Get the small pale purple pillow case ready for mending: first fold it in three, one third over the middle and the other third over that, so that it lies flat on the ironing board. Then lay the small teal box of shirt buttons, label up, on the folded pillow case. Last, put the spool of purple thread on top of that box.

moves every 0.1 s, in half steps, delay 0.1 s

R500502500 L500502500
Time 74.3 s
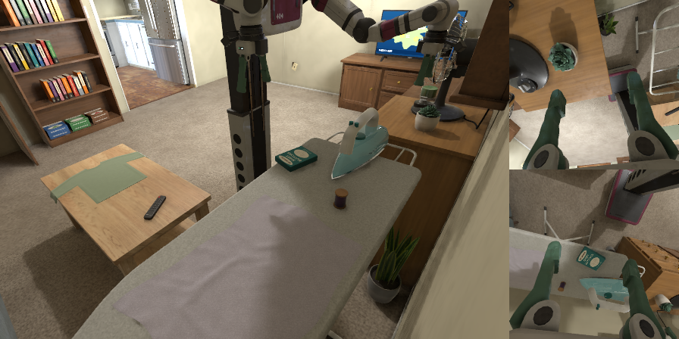C534 R497564450500600500565500576100e445484438 L648581493500600500435500424100e602543530

R506502492498504498500 L502500498
R511502479494512496500 L504494496496500498500
R520500461490524493500e502492500 L506486492494502494500
R529496442487536489500e496506498 L509478487491502490500
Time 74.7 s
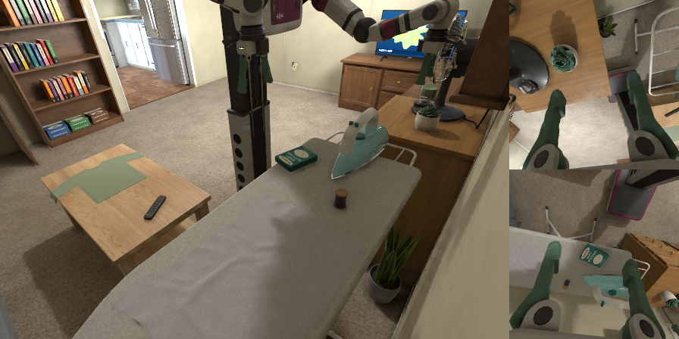C534 R499564447502600497570501571100e445484438 L649580492501600498434499425100e602543530

R536490422485550483500e492526496 L513470483487502489500
R543486404483562477500e488550493 L513462481483502487500
R544482394483572473500e489564491 L513454477481502485500
R544478392484578469500 L513450477481504483500
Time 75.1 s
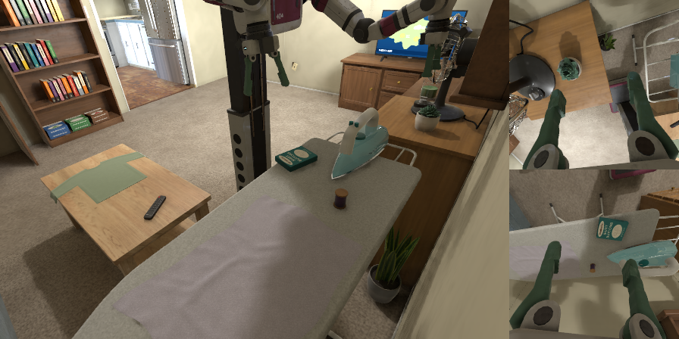C534 R509560425514597481595492529100e443494436 L652571488512598485433498426100e603543531

R540474394488580467500 L513444479479504481500
R537472400492580464500 L513442481479504481500
R535474408498580464500 L509442483479504481500
R532476414502578462500 L505442486479504481500
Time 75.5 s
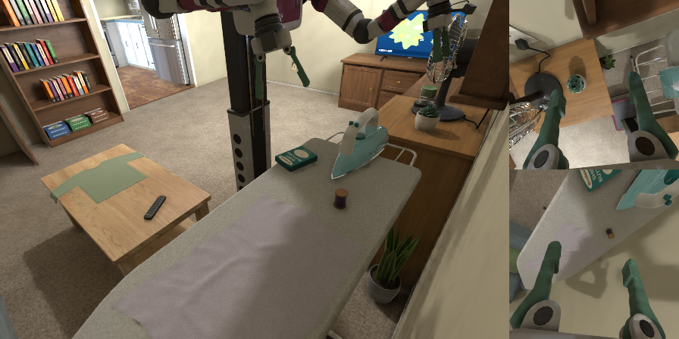C534 R516554405521592467593471478100e445504434 L654559484525593472430497428100e603544532

R530480422506576462500 L503444488481504483500
R528482428510576463500 L502446492481504485500
R531486436512576463500 L500454494483504487500
R535490444516574465500 L500462496487502489500
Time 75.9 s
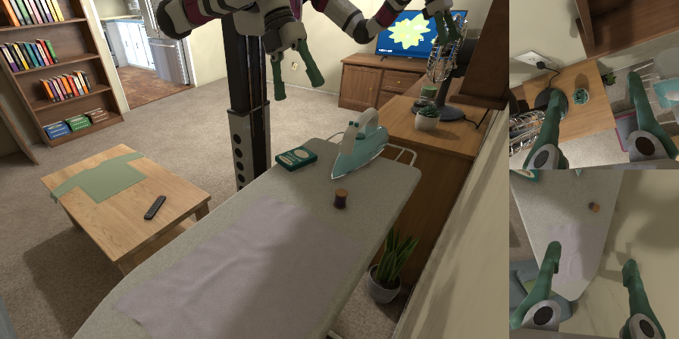C534 R524549387525588460546453425100e456517428 L655545481536582456427495431100e603544533

R538494454520572465500 L500472498489502491500
R540496462522570467500 L500482498494502494500
R545500472524568471500 L500492500
R551502481529566472500 L500498500498500500500
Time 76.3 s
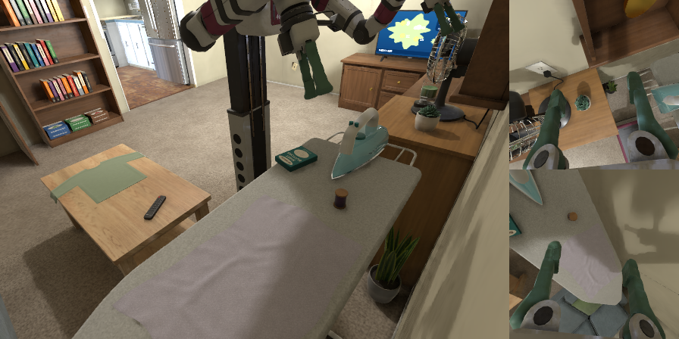C534 R533548378525589463488465407100e471523424 L655540481540578452427496432100e604544533

R554502489529562474500
R554502497527556479500 L500502502500500500500
R548502503525548485500 L500502502
R540502508521538489500
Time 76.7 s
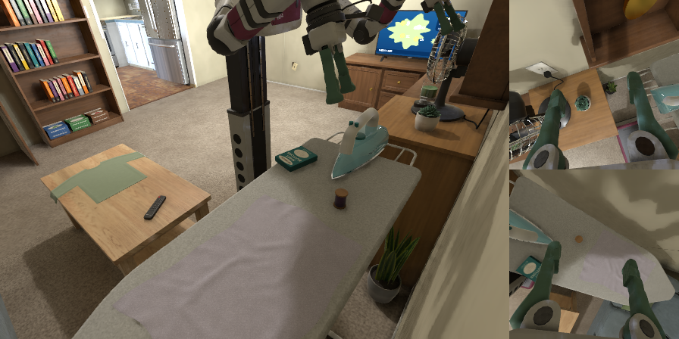C534 R543548377526592471449488415100e482524423 L655540481540578452427495432100e604544533

R528502509516526493500
R518502507510516495500
R510502503504508498500
hold
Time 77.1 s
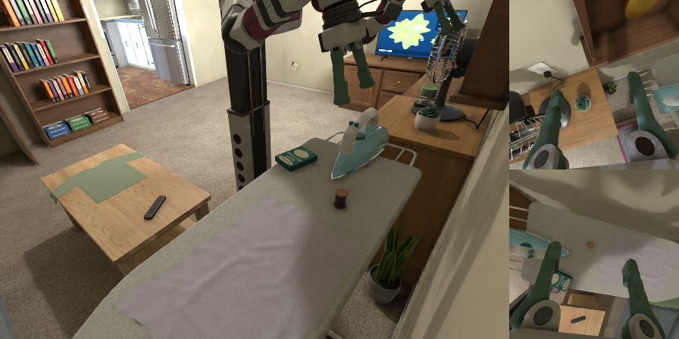C534 R549548379526594477434500425100e491524422 L655540481540578452427495432100e604544533

R500502500500500500500
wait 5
L500504500
hold
hold
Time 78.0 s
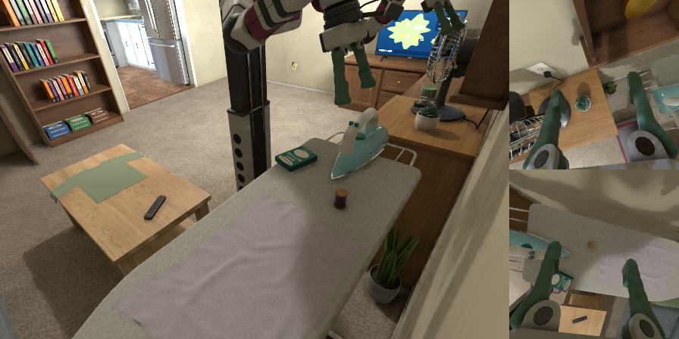C534 R549549378525594477433500425100e492524422 L655540481540578452427495432100e603545533

hold
R498506500 L500504502
R498514500e498510500 L500512502e500510500
R500522502e500520500 L500522500e500520498
R500532500e502530500 L500532500e500530498
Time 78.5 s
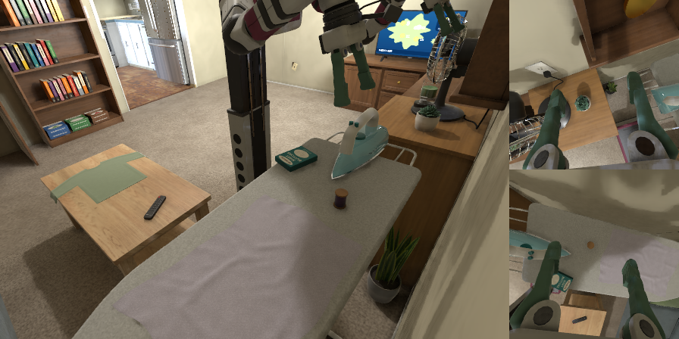C534 R549550378525594477433500425100e491525422 L655541481540578452427495432100e603546533

R500540500e500538500 L500540500e500538498
R500548500e500544500 L500550500e498544500
R500552500e500546502 L500554500e496546500
R500550500e500544502 L500550500e496544500
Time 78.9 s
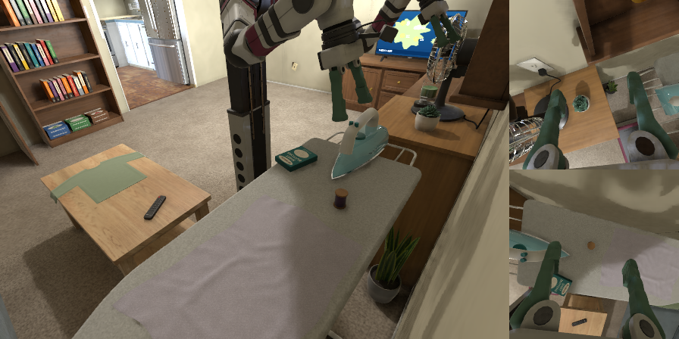C534 R549558379525594477433500425100e491533422 L655550481540578452427495432100e603554533

R500544500e500540500 L500544500e498540500
R500538502e500536500 L500538500e500536498
R500536502e500536500 L500536500e502534498
R500540500e500538500 L500538502e500538500
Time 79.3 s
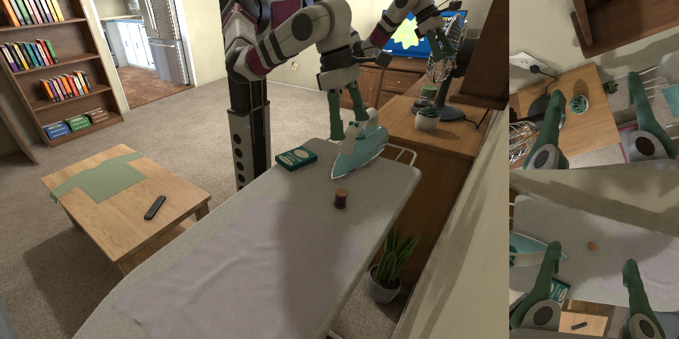C534 R549568379525594477433500425100e491543423 L655560481540578452427495432100e603564534

R500540500e500536500 L500540502e500538500
R500538500e500536500 L500538500e500536498
R500540500e500538500 L500540500e500538498
R500540500e500538500 L498540500e500538498
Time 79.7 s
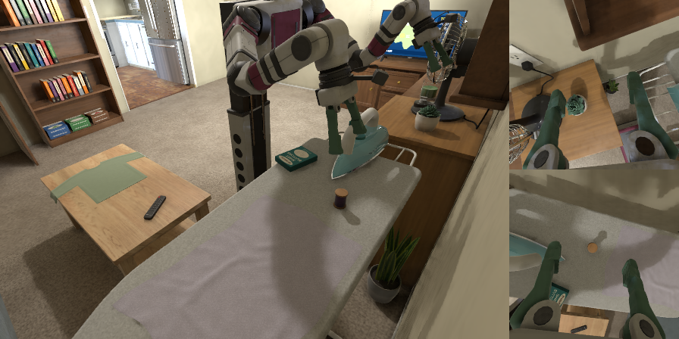C534 R549578379525594477433500425100e491554423 L655569481540578452427495432100e603574534

R500540500e500538500 L500542500e500538500
R500538500e500536500 L500538500e502536500
R500538502e500538500 L500540500e500538500
R500538502e500538500 L500540500e500538498
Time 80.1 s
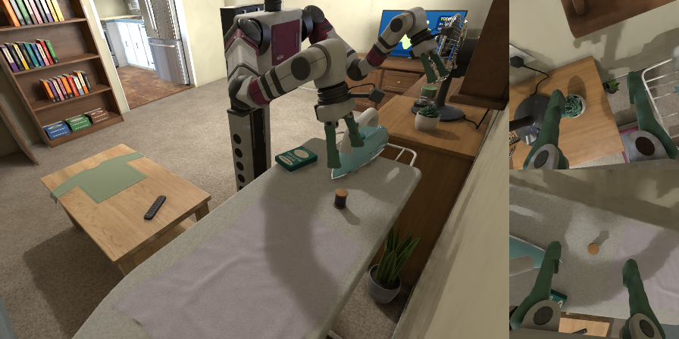C534 R549586378525594477433500425100e491560422 L655577481540578452427495432100e603581534

R500542500e500538500 L500542502e500540500
R500542500e500538500 L500540502e500538500
R500540500e500538500 L500540500e500536498
R500540500e500538500 L500540500e500538498
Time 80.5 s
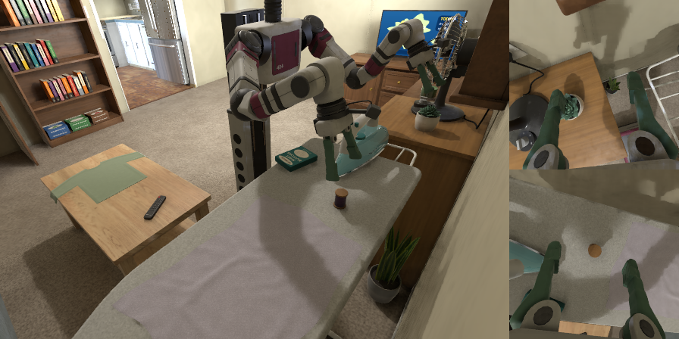C534 R549594379525594477433500425100e491569423 L655585481540578452427495432100e603590534

R500538500e500538500 L500538500e502538498
R500534500e502536498 L500534500e504534498
R500524500e502526498 L500524500e506526498
R498514500e500514498 L500514500e504514498
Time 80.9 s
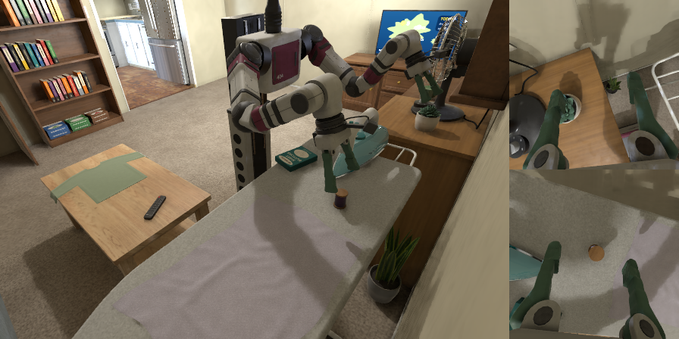C534 R549603378525594477433500425100e492579422 L655594481540578452427495432100e603599533

hold
hold
hold
hold
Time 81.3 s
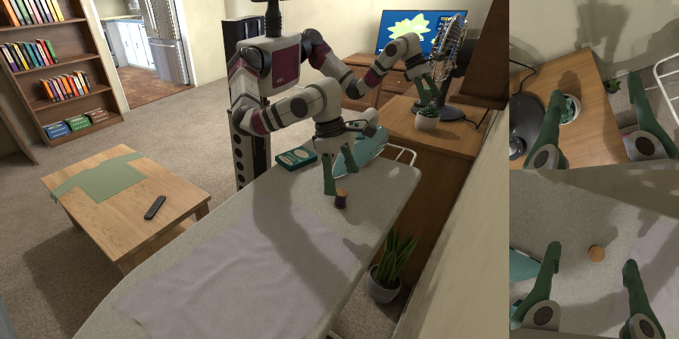C534 R549604378525594477433500425100e492579422 L655595481540578452427495432100e604600533

hold
R504504494500502500460
R503504488500502500460
R503508488500500500460
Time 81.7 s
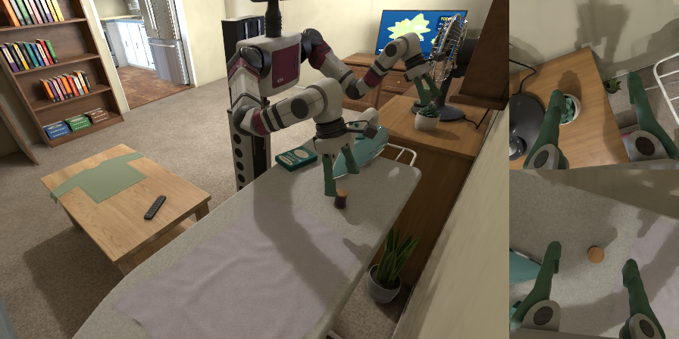C534 R550604377525594477433500426100e492579422 L655595481540578452427495432100e603600533

R504512492
R502516496
R500520500500500500460
R498522500
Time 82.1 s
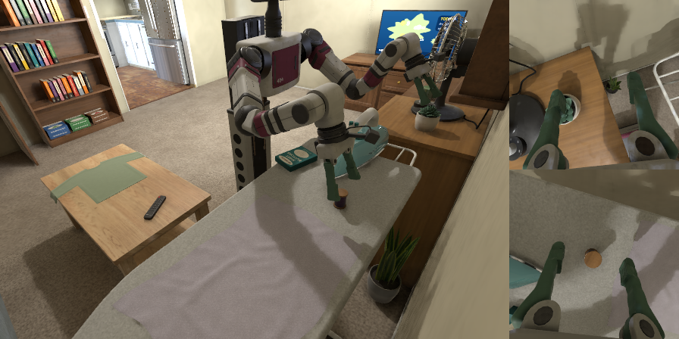C534 R550607376525594477433500426086e493579422 L655595481540578452427495432100e603600533

R498520500
R500520500
R500522500
R500522500 L500502502
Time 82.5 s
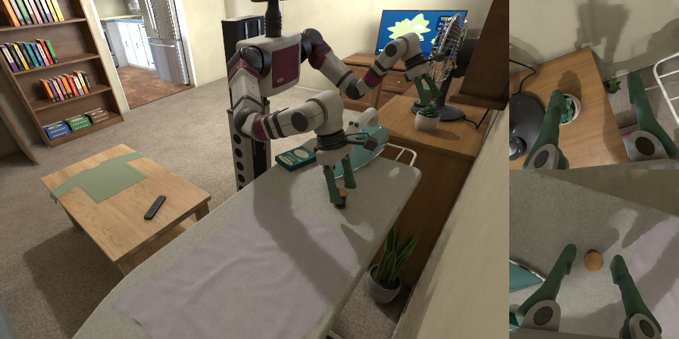C534 R550611376525594477433500426058e493581423 L655595481540578452427495432100e603600533

R500520500
R500520502
R500518502
R500512500
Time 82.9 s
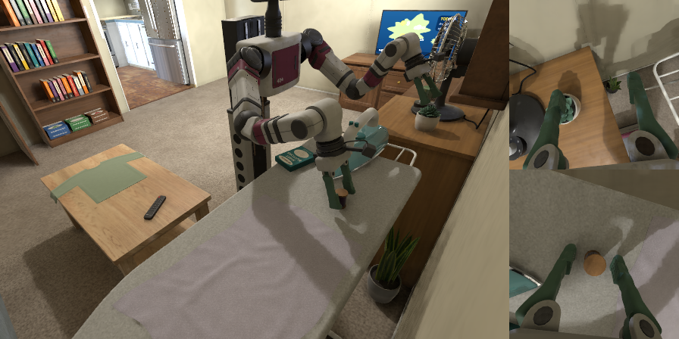C534 R550615376525594477433500426058e492584424 L655595481540578452427495432100e604600533

hold
hold
R500502502500500500460
hold
R500502500
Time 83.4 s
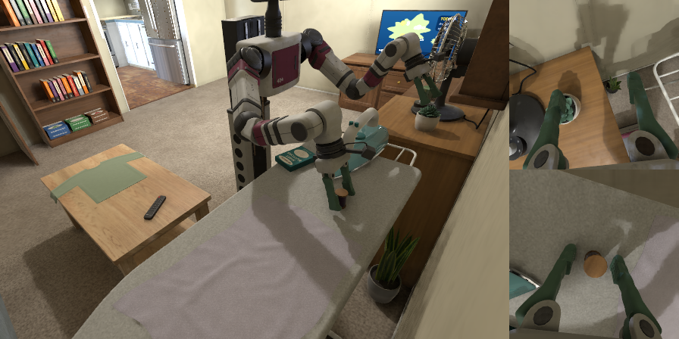C534 R550616376525594477433500426057e492584424 L655595481540578452427495432100e604600533

hold
hold
hold
hold
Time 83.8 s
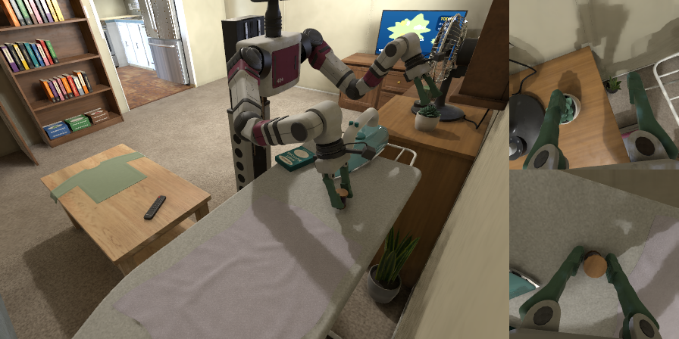C534 R550616376525594477433500426026e492584424 L655595481540578452427495432100e604600533

hold
hold
hold
R500498500500500500490
R500488500
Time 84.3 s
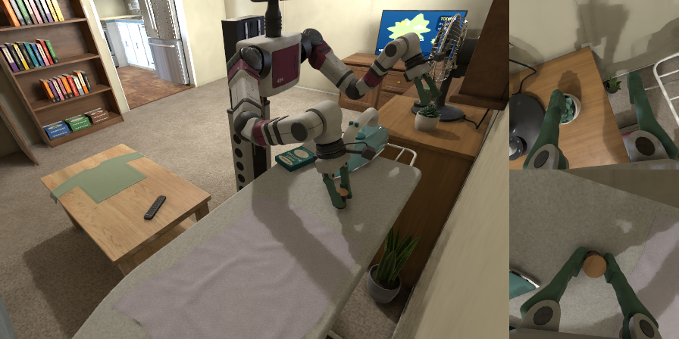C534 R550616376525594477433500426025e492584424 L655595481540578452427495432100e603600533

R500476500
R500468502
R500468502
R498482500
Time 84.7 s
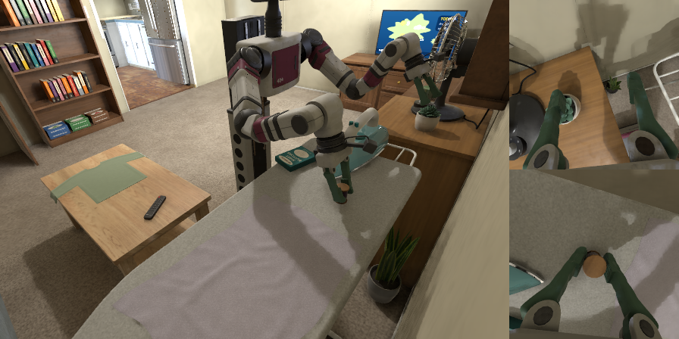C534 R550611376525594477433500426025e493582423 L655595481540578452427495432100e603600533

hold
hold
hold
R524500509500498500500
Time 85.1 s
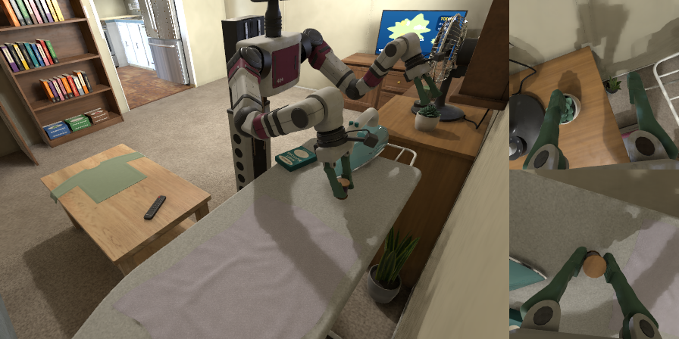C534 R550608376525594477433500426025e493580423 L655595481540578452427495432100e603600533

R551498517500494500500
R577498524500490500500
R594498531500488500500
R592500531498490500500
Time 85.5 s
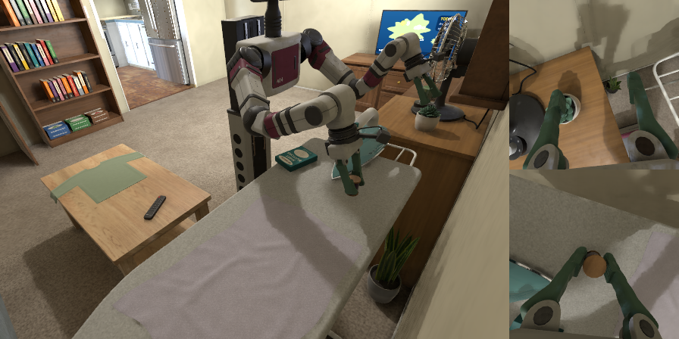C534 R560608379526594479436500423025e501580424 L654595481540578452427495432100e603600533

R577506526498490498500 L500502500
R553512519500492498500
R531516510
R512522503
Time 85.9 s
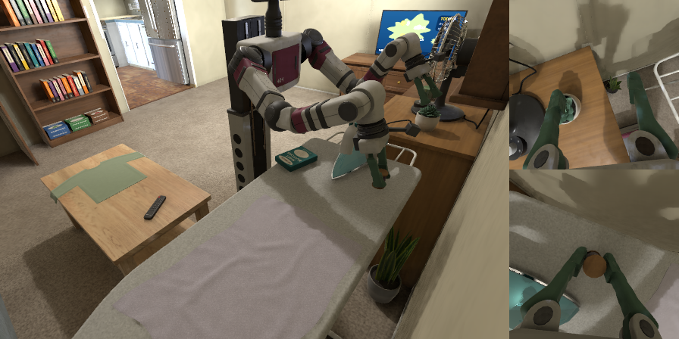C534 R578609385528594481442500418025e516579428 L655595481540578452427495432100e603600533

R506526502
R502528502
R500526500500498500500
R498516500
